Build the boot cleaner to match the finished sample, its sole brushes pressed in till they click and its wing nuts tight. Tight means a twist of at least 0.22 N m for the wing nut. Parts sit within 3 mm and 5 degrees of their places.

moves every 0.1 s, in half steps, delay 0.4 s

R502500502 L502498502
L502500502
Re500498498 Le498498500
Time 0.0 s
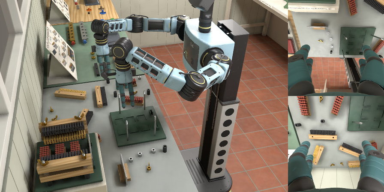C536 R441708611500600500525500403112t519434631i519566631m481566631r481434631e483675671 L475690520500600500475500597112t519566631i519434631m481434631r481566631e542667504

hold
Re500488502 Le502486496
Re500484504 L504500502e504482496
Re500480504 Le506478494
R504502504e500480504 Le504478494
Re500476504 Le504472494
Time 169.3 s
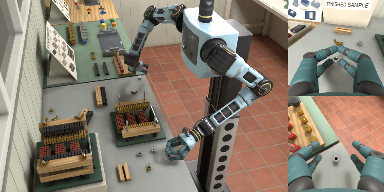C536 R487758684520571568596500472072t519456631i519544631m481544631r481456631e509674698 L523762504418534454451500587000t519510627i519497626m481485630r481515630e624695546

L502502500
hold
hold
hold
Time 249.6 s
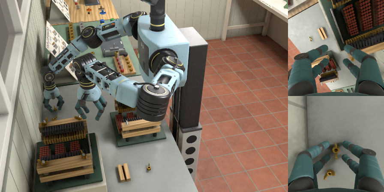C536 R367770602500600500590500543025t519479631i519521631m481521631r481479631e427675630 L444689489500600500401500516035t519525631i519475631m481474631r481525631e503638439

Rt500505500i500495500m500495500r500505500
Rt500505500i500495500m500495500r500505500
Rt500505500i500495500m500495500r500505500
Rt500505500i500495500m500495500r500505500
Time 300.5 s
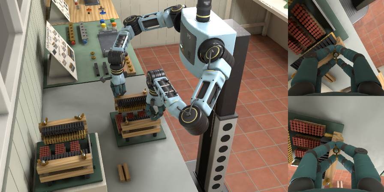C536 R461738589500600500465500594000t518493630i519506630m481509631r481495630e480674663 L508738544500600500587500452000t519505631i519491631m481494630r481508631e542686476

R506498500500642500500 L500498502500644502500
R506498500500642502500 L500498502500644502500
R506498500500644502500 L500500502500644500500e482470498
R506498500500644500500 L500498502498646502500
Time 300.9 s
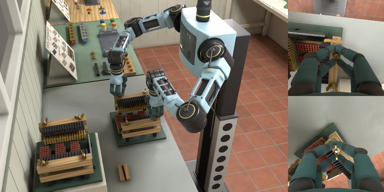C536 R461738589500600500546500589000t518493630i519506630m481509631r481495631e482677663 L508738544500600500522500402000t519505631i519491631m481494630r481508631e539682474

R506498500500644500500 L500498502498646502500
R504498500500642500500e506516494 L500498502500644502500
R504498498500642500500 L502498502500644500500
R504498498500642500500 L502498502500644500500
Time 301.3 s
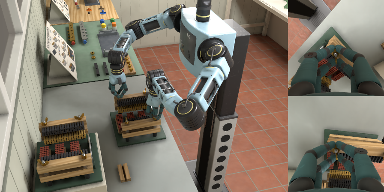C536 R461738589500600500597500525000t518493630i519506630m481509631r481495631e483681663 L508738544500600501442500419000t519505631i519491632m481494630r481508631e537677474

R504498498500644500500 L502500502500644500500
R504498498500640500500 L502500502500642502500
R504498500500624500500 L502498502500624502500
R504498498500604500500 L502498502500606500500
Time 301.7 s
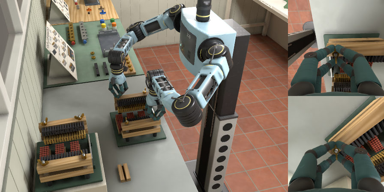C536 R461738590500600500583500445000t518493630i519506630m481508631r481495631e485684662 L507738544500600500401500490000t519505631i519491632m481494630r481508631e535673473

R502496496500588502500e542570466 L502498500500590500500
R502498498500568500500e562592450 L502498500500570500500e492482500
R504498500500544500500 L502498500500542500500
hold
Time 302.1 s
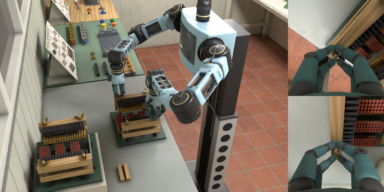C536 R461738589500600500517500401000t518493630i519506630m481508631r481495631e487688661 L507738544500600500425500566000t519505631i519491632m481494630r481508631e533669473

Rt500520489i500471480r500531477
hold
hold
R502498500500498500500t500510495i500484491m500482490r500517490 Lt500489494i500519490m500516491r500482490
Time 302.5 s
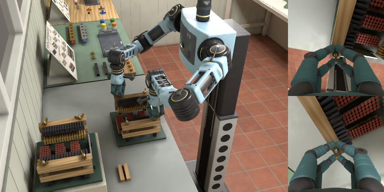C536 R461738589500600500474500403000t518493630i519506630m481508631r481495631e495700656 L507738544500600500460500592000t519505631i519491632m481494630r481508631e531667474

R502498500500496500500t501500500i500499500m500501500r500501500 L502498500502496500500t500499500i500499500m500501500r500501500
R502498500500484500500t500498500i500502500m500502500r500498500 L502498500502484500500t500502500i500498500m500498500r500502500
R502498500500464500500t500496500i500504500m500504500r500496500 L502498500500466500500t500504500i500496500m500496500r500504500
R502498500500426500500t500489500i500510499m500510499r500488499 L502498500500426500500t500511499i500491499m500490499r500510499
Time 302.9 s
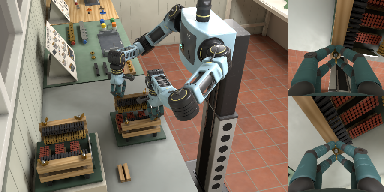C536 R461738589500600501471500404000t518493630i519506630m481508631r481495631e496701655 L507738544500600500462500592000t519505631i519491632m481494630r481508631e531666474

R502496500500388500500t500485501i500518500m500515500r500480499 L502498500500390500500t500519499i500485499m500480499r500516500
R502498502500364500500i500516500m500512500r500480499 L502498500500364500500t500518499i500488499r500513500
R502498502500354498500i500509500r500491500e478470514 L502498502500354500500t500509500i500493500m500491500
R502498502500352498500i500502500r500499500 L502500502500350500500m500499500
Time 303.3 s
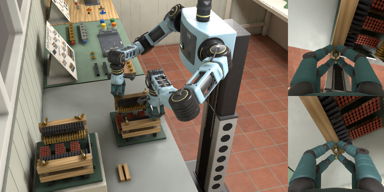C536 R461738589500600501484501401006t519489630i519511631m481512631r481490631e495700655 L507738544500600500451500587006t519509631i519488632m481489631r481511631e532667473

R502498500500350498500t500499500 L502500502500350500500t500499501
R502498502500350498500 L502500500500350500500
R502498500500350500500 L502500500500350500500
R502498502498350500500 L502500500500350500500m500500501e510520502
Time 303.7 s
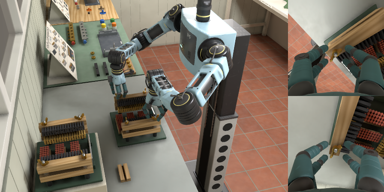C536 R461738589500600501558501418034t519475631i519526631m481525631r481472631e491695658 L507738544500600500404500528036t519527631i519475631m481473630r481525631e533670473

R502498502498350500500 L502500502500350500500
R502498502500350498500 L502498502500350500500
R502498502500350500500 L502498502500350500500
R500498500500350500500 L502500500500350500500
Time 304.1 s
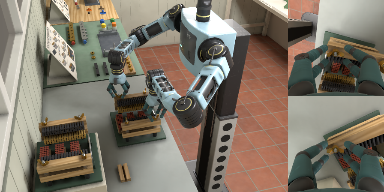C536 R461738589500600501600500492035t519475631i519525631m481525631r481474631e488690660 L507738544500600500418500443035t519526631i519475631m481474631r481526631e536675474

R502498500500350500500 L502500500502350500500
R502498500500350500500 L502500500502348500500
R502498500500350500500 L502500500500348500500
R502498502500350500500 L502500500500350500500e512524508
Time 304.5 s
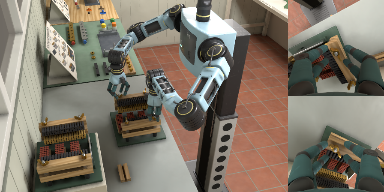C536 R461738589500600500569500572035t519475631i519525631m481525631r481474631e485685662 L507737544500600500491500400035t519526631i519475631m481474631r481526631e537679474

R502500502500350498500 L502498502500350500500
R502498502500350498500 L502498502500350502500
R502498500500350498500 L504500502500350500500
R502498500498350500500 L504500500500350500500
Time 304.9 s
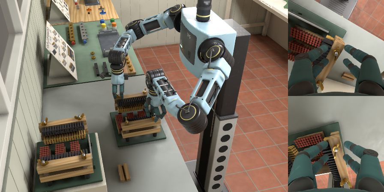C536 R461738589500600501488499599035t519475631i519525631m481525631r481474631e483680662 L507738544500600500572500430035t519526631i519475631m481474631r481526631e540684475

R502498500500350500500 L504500500500350500500
R502500500500350500500 L502500500500350502500
R500498502500350500500 L502500500500350500500e520530516
R502500502500350498500 L502500500500350500500
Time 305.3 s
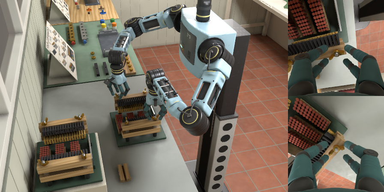C536 R461738589500600501416500554035t519475631i519525631m481525631r481474631e481677663 L507738544500600500599500511035t519526631i519475631m481474631r481526631e543689477

R502498500500352498500 L502500500500352500500
R502500500500366500500 L502500502500368500500
R502498500500384500500 L502498502498384500500
R502498500500400500500e490470494 L502498502498400500500
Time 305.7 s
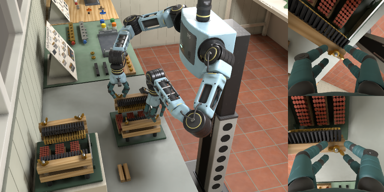C536 R461738589500600500405500470035t519475631i519525631m481525631r481474631e480673663 L507738544500600501555499584035t519526631i519475631m481474631r481526631e547695480

R502498502500430500500e488462492 L504500500498430500500
L502500500
hold
L502498500500498502500
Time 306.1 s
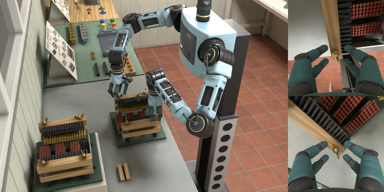C536 R461738589500600500452500412035t519475631i519525631m481525631r481474631e479671663 L507738544500600501482499598035t519526631i519475631m481474631r481526631e551700483

hold
hold
L502500500500500500500
R502498500500498500500t500505500i500496500m500495500r500504500e496490494 L502500500500498500500t500494500i500505500m500506500r500495500
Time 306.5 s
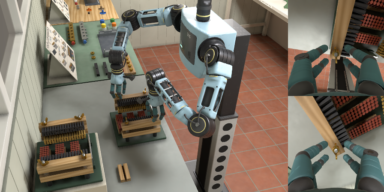C536 R461738589500600500474500403035t519475631i519525631m481525631r481474631e478666662 L507738544500600500460500591035t519526631i519475631m481474631r481526631e552703486

Re492474490 L502500500500496500500
R502500500500496500500t500505500i500496500m500495500r500504500e488458484 L502500500500494500500t500494500i500505500m500506500r500495500
R502500500500496500500t500505500i500496500m500495500r500504500e488450484 Lt500494500i500505500m500506500r500495500
Rt500505500i500496500m500495500r500504500e490454484 L504500500500496500500t500494500i500505500m500506500r500495500
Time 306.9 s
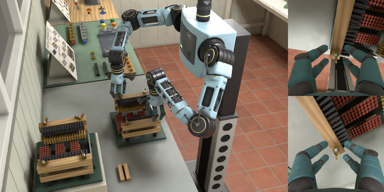C536 R461738589500600500474500403034t519475631i519525631m481525631r481474631e478666662 L507738544500600500460500591035t519526631i519475631m481474631r481525631e552703486

Rt500505500i500496500m500495500r500504500 Lt500494500i500505500m500506500r500495500
Rt500505500i500496500m500495500r500504500 L502500502t500494500i500505500m500506500r500495500
Rt500505500i500496500m500495500r500504500 Lt500494500i500505500m500506500r500495500
Rt500505500i500496500m500495500r500504500 Lt500494500i500505500m500506500r500495500
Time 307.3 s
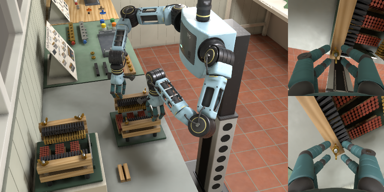C536 R461738589500600500476500403024t519481631i519521631m481520631r481479631e477660661 L507738544500600500457500590022t519518631i519480631m481481631r481520631e553703486

Rt500505500i500496500m500495500r500504500 Lt500494500i500505500m500506500r500495500
R502500500500520500500t500505500i500496500m500495500r500504500 L502500500500522500500t500495500i500505500m500506500r500495500
R502500500500564500500t500501500i500496501m500495500r500504501 L502500500500566500500t500499499i500505500m500501499r500495500
R502500500500608500500i500496501m500499500r500504501 L502500500500608500500i500501499r500498500
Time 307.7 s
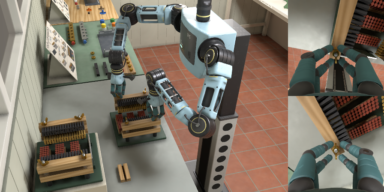C536 R461738589500600500476500403011t519488631i519516631m481513631r481484631e476656660 L508738544500600500456500590007t519510631i519487631m481489631r481513631e553703486

R500500500500634500500i500495500r500504500 L502500500500632500500t500491495i500514493m500513493r500488494
R502500502500642500500i500494500r500506500 L502500500500640500500t500482491i500525486m500526486r500476486e474460472
R502500502500644500500r500506500 L502500500500644500500t500476486i500534477m500534477r500468477
R502500502500644502500t500510496i500489495m500486494r500511495e500504498 L502498500500644500500m500532478r500468478
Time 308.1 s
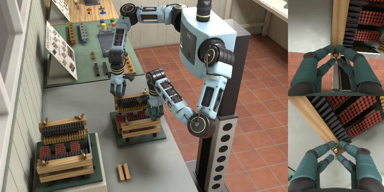C536 R461738589500600500457500410004t519491632i519511631m481509632r481488631e476657660 L508738544500600500476500597001t519507632i519489632m481492632r481510632e552702485

R502500502500644502500t500518491i500478486m500473485r500521487 L502498500500644500500t499478487
R502500502500644502500t500524486i500469477m500464476r500529478 L502498500500644500500t499479487
R502500502500644500500 L500498500500644500500m500531479
R502498502500644500500m500467477 L500498500500644500500
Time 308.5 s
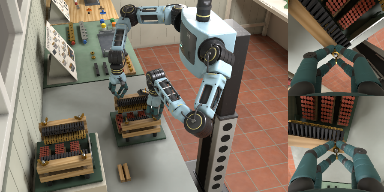C536 R461738589500600500405500470001t519490632i519507632m481511632r481494632e476658660 L508738544500600500554500584000t519504630i519491631m481495630r481508631e548696481

R504498502500644500500t500521487 L500498500500644500500
R504498502500644500500e500502500 L500498500500644500500
R504498502500644500500 L500498500500644500500e480466488
R504498502500644502500 L500498500500644500500
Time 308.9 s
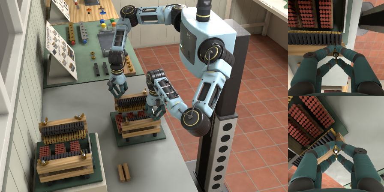C536 R461738589500600500414500551000t519493630i519506631m481508631r481494630e476659660 L508738544500600500599500515000t519504630i519491631m481495630r481508631e544691478

R504498500500644502500 L500498502500644500500
R504498500500644502500 L500498502500644500500
R504498500500644500500 L500498502500646500500
R504498500500644500500 L500498502500646502500
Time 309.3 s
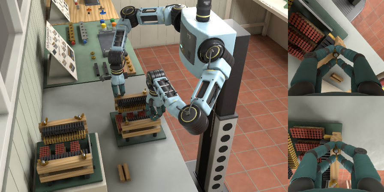C536 R461738589500600500471500596000t519493630i519506631m481508631r481494630e477660661 L508738544500600500583500445000t519504630i519491631m481495631r481508631e542686476

R504498500500644500500 L500498502500644502500
R504498500500646502500 L500498502500644502500e482470498
R504498500500644502500 L500498502498644500500
R504498500500644502500 L502498502498644500500
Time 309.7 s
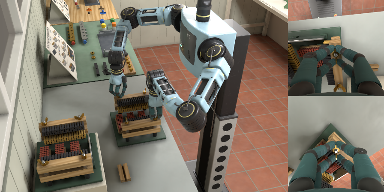C536 R461738589500600501560499580000t519493630i519506631m481508631r481494630e477662661 L508738544500600500503500400000t519504630i519491631m481495631r481508631e539681474

R504498500500644500500e502510500 L502498502500644500500
R504498500500644500500 L502498502500644500500
R504498500500644500500 L502498502500646502500t500479488r500468477
R504498500500644500500 L502498502500646502500
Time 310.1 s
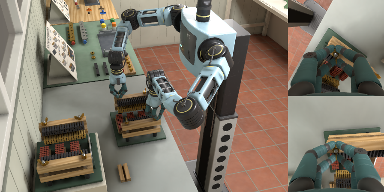C536 R461738589500600500600500507000t519493630i519506631m481508631r481494630e478665662 L508738544500600500427500431000t519504630i519491631m481494631r481508631e537677474

R502498500500644500500 L502498502500644500500
R502498500500630500500 L502498502500630500500
R502498500500600502500 L502498502500600500500
R504498496500570502500e514546498 L502498500500572502500
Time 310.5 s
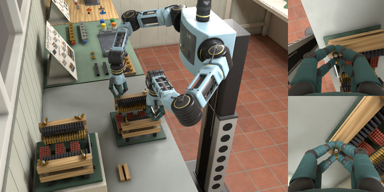C536 R461738589500600500572500430000t519493630i519506631m481508631r481494630e478667662 L507738544500600500400500509000t519504630i519491631m481494631r481508631e534673473

R504496494500552500500e544618490 L502498500500554502500
R502496496500548500500e574666474 L502498500500548500500e494486500
R502498500500548500500e592670456 L502498500500546500500
R504498502500546500500t500522488m500470479e586634448 L502498500500542500500
